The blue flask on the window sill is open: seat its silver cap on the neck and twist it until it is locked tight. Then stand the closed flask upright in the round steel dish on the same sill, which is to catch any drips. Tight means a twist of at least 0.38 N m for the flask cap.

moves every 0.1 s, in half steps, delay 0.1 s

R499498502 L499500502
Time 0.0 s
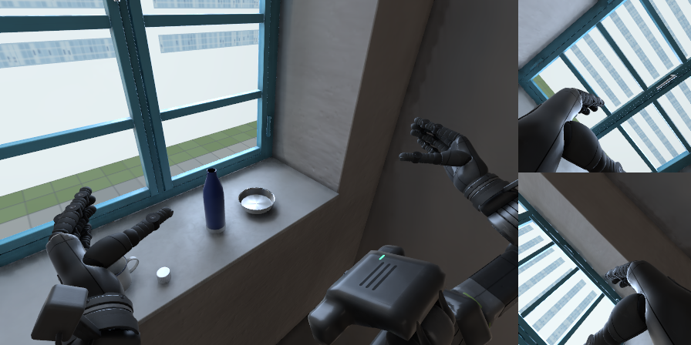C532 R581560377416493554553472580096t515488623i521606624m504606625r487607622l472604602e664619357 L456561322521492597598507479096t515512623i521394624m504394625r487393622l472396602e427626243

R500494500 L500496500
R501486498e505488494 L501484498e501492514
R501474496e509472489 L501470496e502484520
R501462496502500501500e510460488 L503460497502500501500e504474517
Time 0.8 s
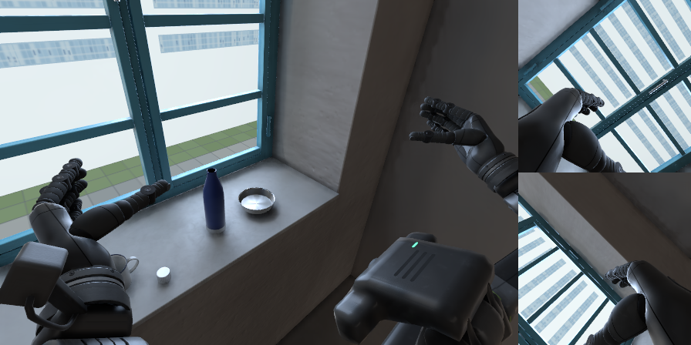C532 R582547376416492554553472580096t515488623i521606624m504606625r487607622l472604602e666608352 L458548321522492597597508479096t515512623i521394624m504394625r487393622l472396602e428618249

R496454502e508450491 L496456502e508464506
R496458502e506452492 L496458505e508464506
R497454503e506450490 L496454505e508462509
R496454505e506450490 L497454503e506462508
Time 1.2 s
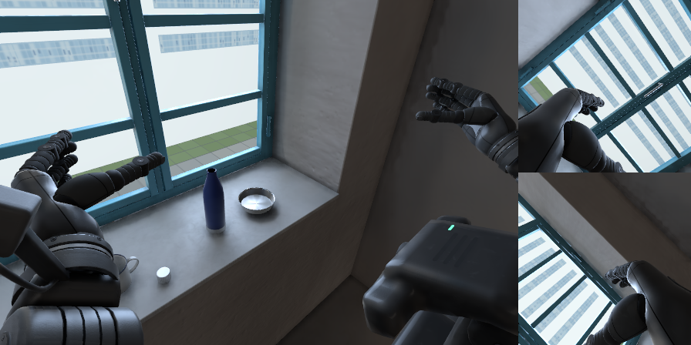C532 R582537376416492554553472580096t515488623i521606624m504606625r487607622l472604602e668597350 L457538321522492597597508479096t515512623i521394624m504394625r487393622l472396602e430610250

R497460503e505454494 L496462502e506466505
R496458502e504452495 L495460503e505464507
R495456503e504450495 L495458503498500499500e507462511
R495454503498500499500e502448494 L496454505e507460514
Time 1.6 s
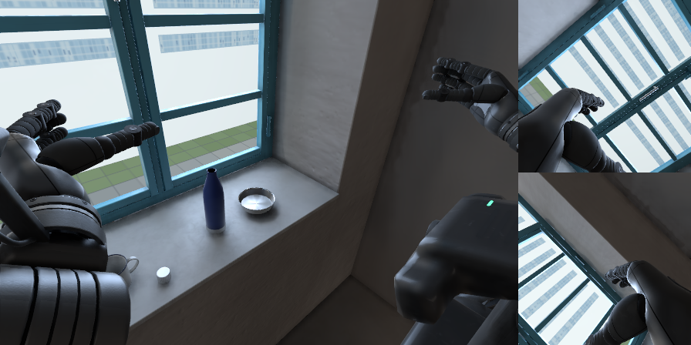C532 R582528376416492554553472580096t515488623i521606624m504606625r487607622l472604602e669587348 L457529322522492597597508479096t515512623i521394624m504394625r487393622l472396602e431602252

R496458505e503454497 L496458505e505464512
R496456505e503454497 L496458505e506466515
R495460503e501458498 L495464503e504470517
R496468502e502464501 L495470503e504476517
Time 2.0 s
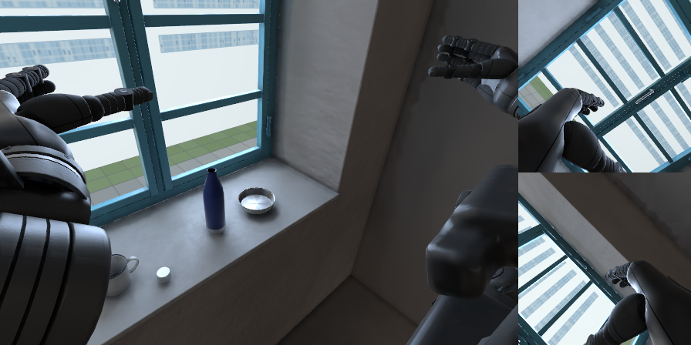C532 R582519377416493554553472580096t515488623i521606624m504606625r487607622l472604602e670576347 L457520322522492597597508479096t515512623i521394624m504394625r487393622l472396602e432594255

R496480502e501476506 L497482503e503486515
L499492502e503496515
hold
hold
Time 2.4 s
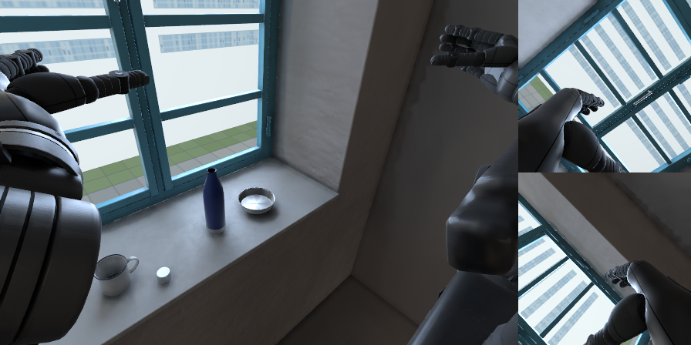C532 R581516377416493554553472580096t515488623i521606624m504606625r487607622l472604602e670571348 L456517322522492597597508479096t515512623i521394624m504394625r487393622l472396602e433591258

L497496500
hold
R495502503498498499500 L496502502499502502500t500497501i500503501m500503500r500503500l500502501
R484516516497494497500 L493524512495506506500t500492501i500508501m500509500r500509500l500506503
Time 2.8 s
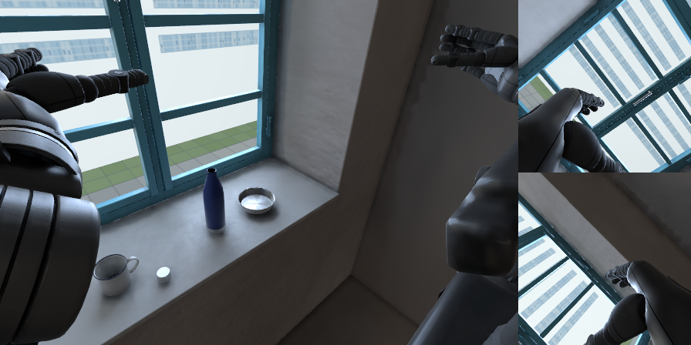C532 R581516377416493554553472580096t515488623i521606624m504606625r487607622l472604602e670571348 L456517322522492597597508479096t515512623i521394624m504394625r487393622l472396602e433591259

R471536528494488495500 L488546521491510514500t500488501i500511501m500512500r500512500l500508504
R456558544491484492500 L484560531487514518500t500488500i500512500m500512500r500512500
R447572555486480491500 L482566534486516520500t500489500i500511500m500512500r500512500l501505502
R443578559486476491500 L482578537485518524500t500496500i500501500m500502500r500506500l501507503
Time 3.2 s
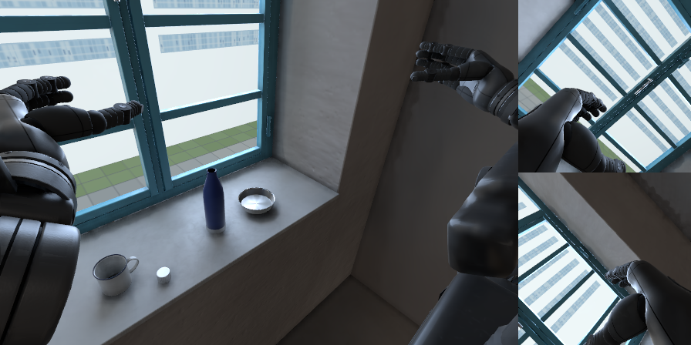C532 R575525383411499546544475586096t515488623i521606624m504606625r487607622l472604602e668577356 L455527327530502595594516470075t515498624i521409626m504408625r488408622l472404606e433599256

R443578559486474491500 L482586540483520527500t500489500i500505500m500503500r500506500l500509503
R443578559486476491500 L481588541483522527500t500497500i500502500m500503500r500502500
R443580559486478491500 L481590541483522527500t500497500i500504500m500505500r500503500l500504500
R443578556489478491500 L479588540483522527500t500496500m500501500
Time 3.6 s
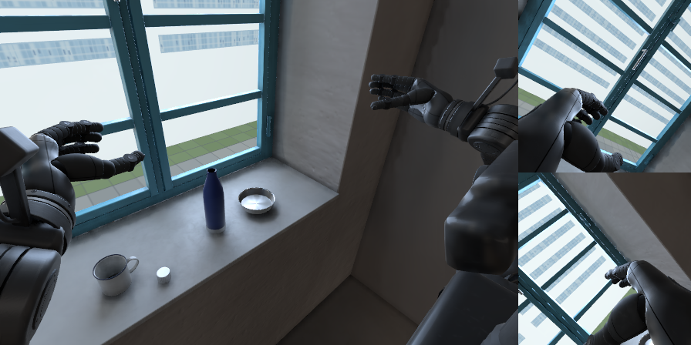C532 R563543396404509528526482595096t515488623i521606624m504606625r487607622l472604602e654598376 L452546335542521588584529454061t515490624i521414626m504413625r488414622l472414610e434613250

R445578553488478493500 L481588539483522527500t501483498i500508499m500503499
R447580555488480493500 L484588538483520527500t500501500i500501500m500502500
R447580555490480494500 L485588540481520529500i500499500
R448580553491480498500e477560486 L485586540483522527500i500498500
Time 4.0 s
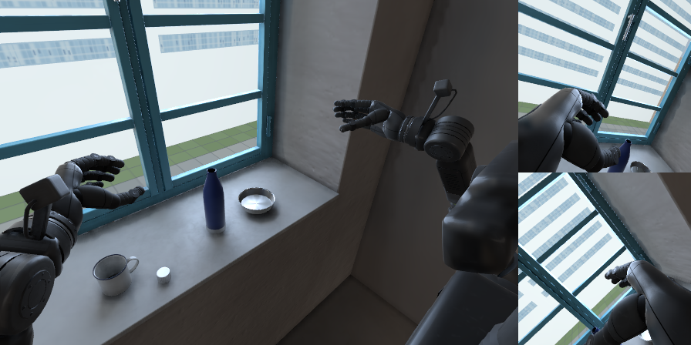C532 R550560407402516511509489599096t515488623i521606624m504606625r487607622l472604602e641619381 L448566344549541577569537437052t516484624i521418625m504416625r488416622l472414609e436621246

R445582553491482498500e479554488 L487588541483522527500
R445582553491482498500 L487588541481520529500t500501500
R445582553493482499500 L485588540481520529500
R447582555493484502500 L485588540481522529500
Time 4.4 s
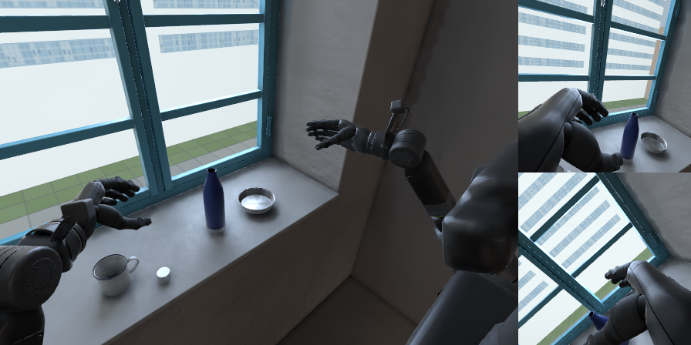C532 R539578418402518495494495600096t515488623i521606624m504606625r487607622l472604602e636631379 L445587352549560562549540423058t515490625i521417625m504417625r488416622l472414609e437624248

R448582553493486502500 L487588541483522527500
R448584553495486503500 L488588542484522528500
R448582553496488505500 L487588541483520530500
R448582550496490507500 L488588539481520529500
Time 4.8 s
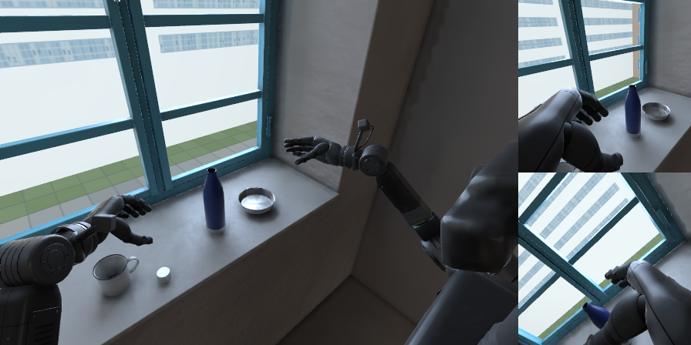C532 R527597430403515483483499599096t515488623i521606624m504606625r487607622l472604602e629639378 L442607361545577546528537411058t515490625i521417625m504417625r488416622l472414609e439626255

R448584550496490507500 L488588539481520529500
R448584550498490509500 L489590541484520528500
R448582550498490509500 L489588541484522528500
R446584546498490509500 L489588541483522527500
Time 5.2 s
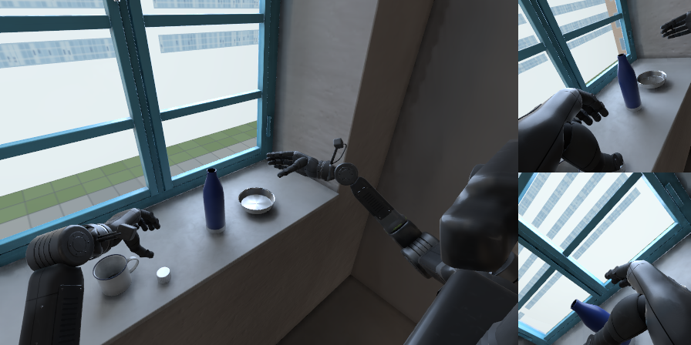C532 R516615441404509475475500597096t515488623i521606624m504606625r487607622l472604602e618645377 L439627370533590528506528404058t515490625i521417625m504417625r488416622l472414609e441626265

R443580544498492509500 L488588539483520527500
R436582536498492509500 L491590539483520530500
R431578526498492506500 L491586536484520528500
R424574513499494504500 L492574532487518525500
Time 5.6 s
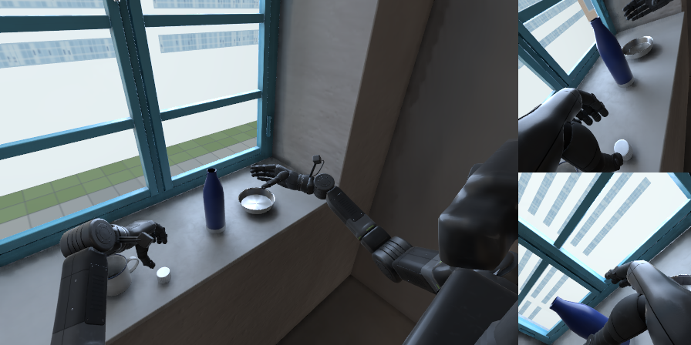C532 R503633450405502468468500595096t515488623i521606624m504606625r487607622l472604602e599649377 L436647379517598512486514402058t515490625i521417625m504417625r488416622l472414609e445624277

R425564500500498503500 L493564528488516521500
R436546489 L495554525490512518500
R455526486 L497546519492510516500
R478510489 L498524509
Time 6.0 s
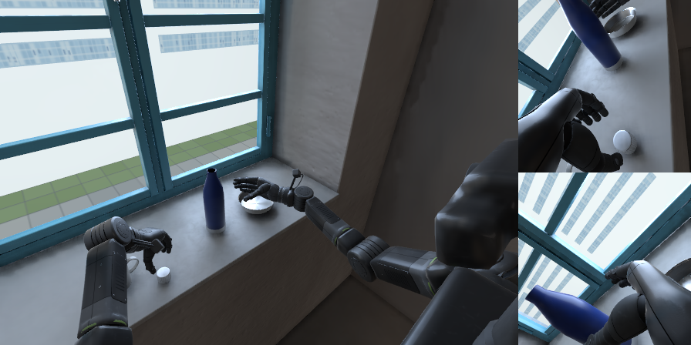C532 R488646450406500465465500594096t515488623i521606624m504606625r487607622l472604602e581648376 L434661385503600501474502403058t515490625i521417625m504417625r488416622l472414609e451622288

L502506501499502504500
R503496497
hold
L500498497
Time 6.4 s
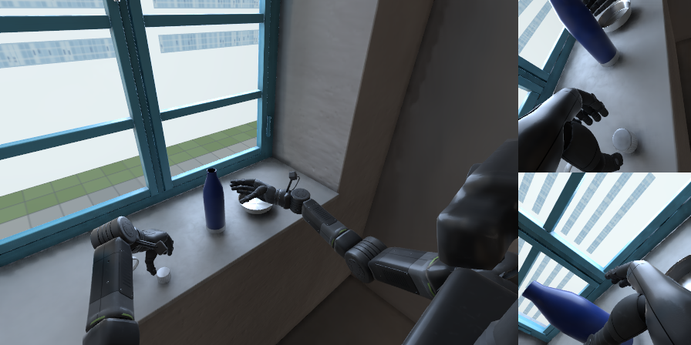C532 R486647449406500466466500594096t515488623i521606624m504606625r487607622l472604602e579648375 L433663385500600500472500404058t515490625i521417625m504417625r488416622l472414609e453621291

hold
R503494497
hold
hold
hold
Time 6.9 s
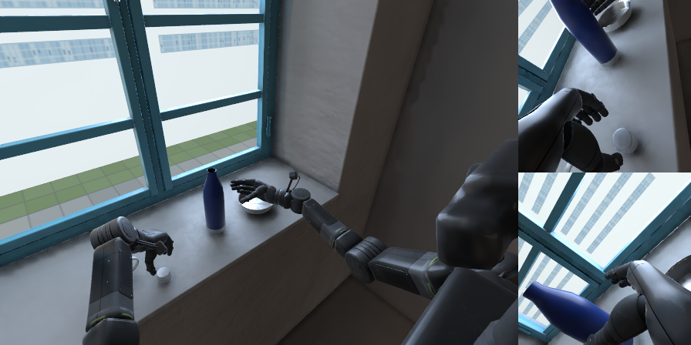C532 R486646449406500466466500594096t515488623i521606624m504606625r487607622l472604602e579648375 L433663386500600500472500404058t515490625i521417625m504417625r488416622l472414609e453621291

R497496495 Li500501500l500501500
R478498489 L501508496t500496500i500502500m500501500r500501500
R456498481 L501522496t500492500i500504500m500502500
R438498472 L502530494t500499500i500500501m500501500r500501500
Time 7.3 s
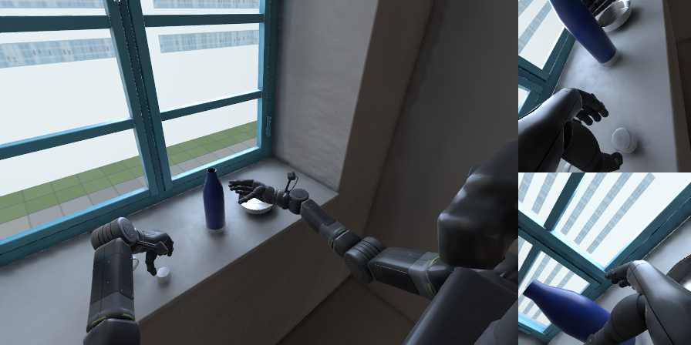C532 R483647448406500466466500594096t515488623i521606624m504606625r487607622l472604602e578648375 L433665385500600500472500404055t515488625i521418625m504417625r488416622l472415609e453621291

R428498468 L502532494i500499500
R426502467 L502532494t500504500
R428498468t500502501i500498501m500497500r500497500l500498501 L502534494t500498500i500503500m500503500r500503500l500504500
R439500473t500508501i500492501m500492500r500492500l500494503 L503528497t500495500i500505500m500505500r500505500l500506500
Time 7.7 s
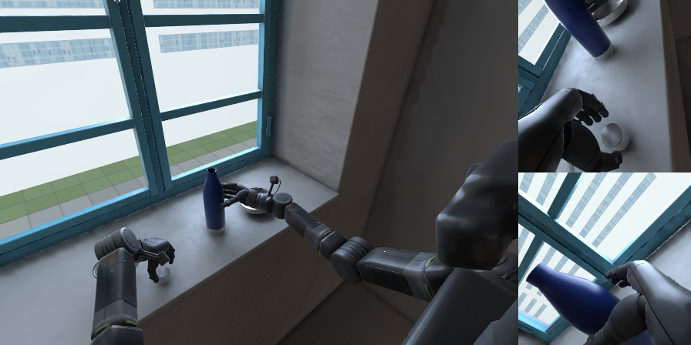C532 R468647442406500466466500594096t515488623i521606624m504606625r487607622l472604602e568646372 L434672385500600500472500404055t515488625i521418625m504418625r488417622l472415609e454625291

R453498479500500500500t500507501i500492501m500499500r500495500l500496502 L503520497i500505500m500505500r500505500l500506500
R475498487t500506502i500497501m500497500r500493500l500495503 L503510497t500496500i500505500m500505500r500505500l500506500
Rt500502500i500499500m500498500r500498500l500503498 Lt500496500i500505500m500505500r500505500l500506500
R503496497t500504500i500496500m500495500r500496500l501500500 Lt500496500i500505500m500505500r500505500l500506500
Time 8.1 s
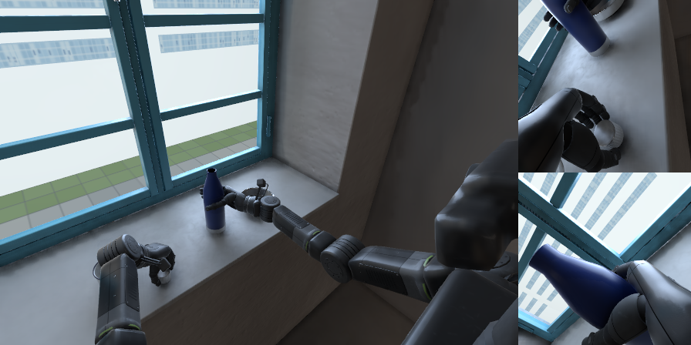C532 R459647439406500466466500594089t515495625i521599626m504601625r488598622l472598605e561642371 L434677385500600500472500404043t515482625i521425626m504425625r488423622l472424609e455626291

Rt500498499i500497499m500495500 Lt500496500i500506500m500505500r500505500l500505500
Rt500498500i500500499m500499500l500495503 Lt500496500i500505500m500505500r500505500l500505500
Rt500506500i500499500m500498500r500499500l500496502 Lt500499500i500503500m500505500r500505500l500505500
Rt500503500i500499500m500498500l500501499 L501496496m500501500r500506500l500504500
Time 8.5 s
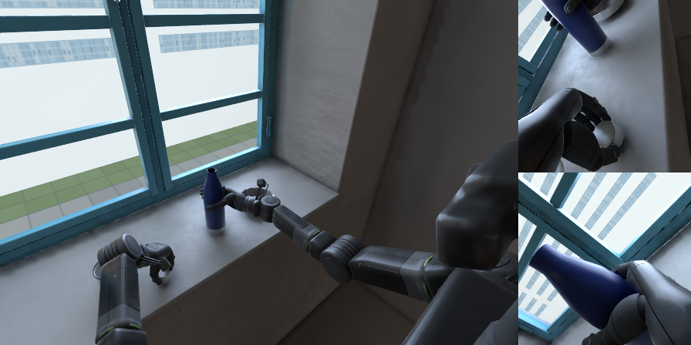C532 R459647439406500466466500594085t515496625i521595625m504597625r488595622l472597606e561642371 L434676385500600500472500404034t515480625i521430626m504430626r488430622l472431609e455626291

Rt500502500i500497500m500499500l500501499 L502496494t500493498i500504499m500501499r500506500
Rt500507501i500495501m500496500l500503499 L502496494t501486497i500506498m500502499
Rt500499500i500501500m500499500l500499501 L503496497t501483497i500508498m500504499
Lt501485497
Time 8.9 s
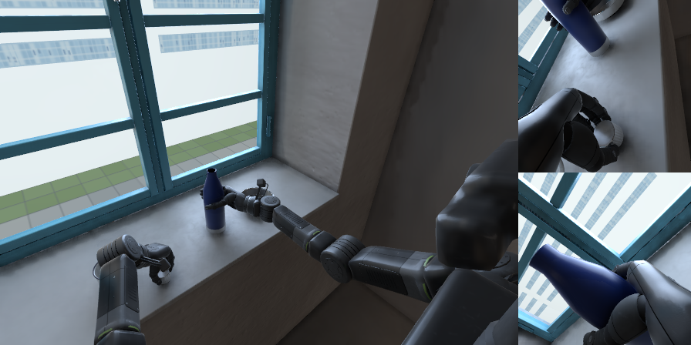C532 R459647439406500466466500594075t515502625i521591626m504594625r488595622l472599605e561642371 L434676384500600500473500404033t515478624i521431625m504430625r488436622l472434609e455627290

Rl500497502 Li499509498m500505498l500501500
Ri500496500m500495500r500495500l500502499 Li499510498
Rt500499500
Ri500495500m500495500r500495500
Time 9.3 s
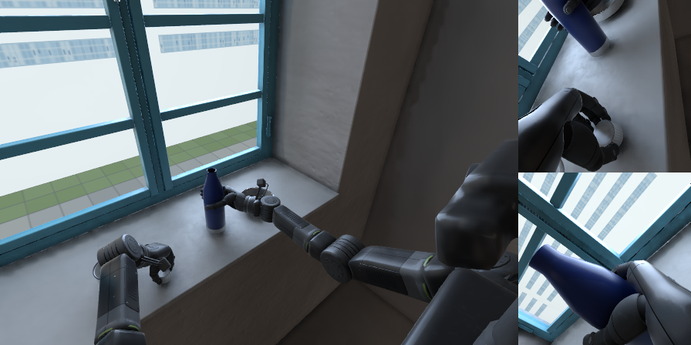C532 R459647439406500466466500594077t515499625i521591625m504591625r488592622l472598606e561642371 L434676384500600500472500404032t515477624i521430626m504430625r488437622l472435609e455627291

Rt500499500i500495500m500495500r500495500
Ri500495500m500495500r500495500
Rt500499500i500495500m500495500r500495500l500501500
Ri500495500m500495500r500495500
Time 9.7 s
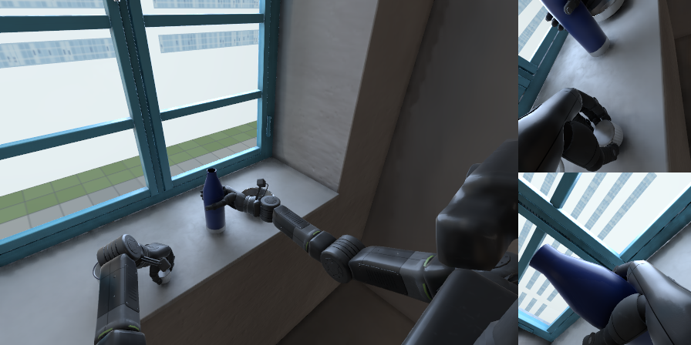C532 R459647439406500466466500594072t515498625i521585625m504585625r488586622l472600605e561642371 L434676384500600500472500404032t515477624i521430626m504430625r488437622l472435609e455627291

Ri500495500m500495500r500495500
Rt500499500i500495500m500495500r500495500
Ri500495500m500495500r500495500
Ri500495500m500495500r500495500
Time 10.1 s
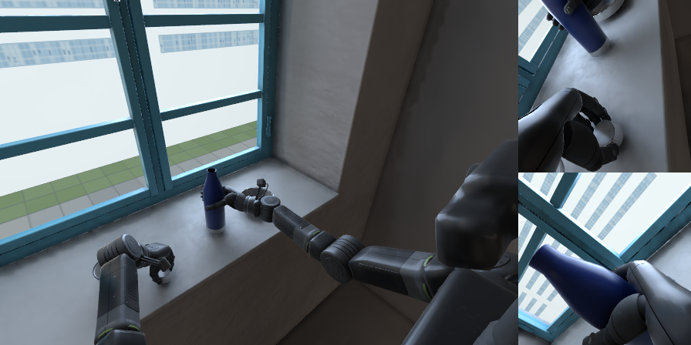C532 R459647439406500466466500594067t515497625i521579625m504579625r488580622l473599605e561642371 L434676384500600500472500404032t515477624i521430626m504430625r488437622l472435609e455627291

Rt500499500i501500500m500495500r500495500
Ri500501500m500495500r500495500
Rm500495500r499500500
Rm500495500r500501500
